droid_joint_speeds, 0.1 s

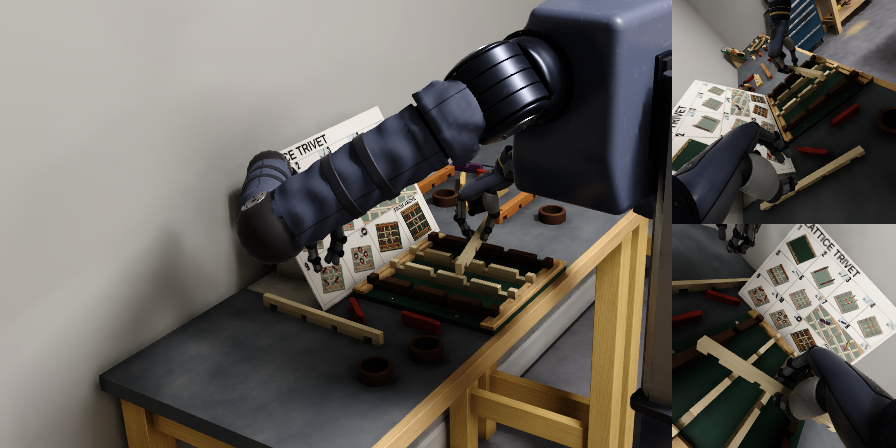R joints -12 12 -4 123 18 -74 -10, 406 -192 96, 0 0 -100, 93 36 -1, 7, tips 15 36 124, 24 58 125, 7 59 125, -10 43 56, -21 41 51. L joints 50 42 -66 91 88 -58 -49, 502 124 133, 0 0 -100, -10 99 0, 23, tips 15 -28 124, 24 -65 125, 7 -66 125, -10 -40 66, -21 -39 59. Torso joints 885. Base. Camera -624 1194 866, 66 -64 -39, -72 -70 -6

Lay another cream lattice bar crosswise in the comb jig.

[-0.15, -0.10, -0.38, 0.17, -0.76, 0.03, 0.82, 1.00, 0.000, 0.000, 0.000, 0.000, 0.000, 0.000, 0.000, 0.000, 0.000, 0.000, 0.000, 0.000, 0.000, 0.000, 0.000, 0.01, 0.00, 0.00, 0.00, 0.01, -0.01, 0.00, 0.76, 0.000, 0.000, 0.000, 0.000, 0.000, 0.000, 0.000, 0.000, 0.000, 0.000, 0.000, 0.000, 0.000, 0.000, 0.000, -0.005, 0.000, 0.000, 0.00]
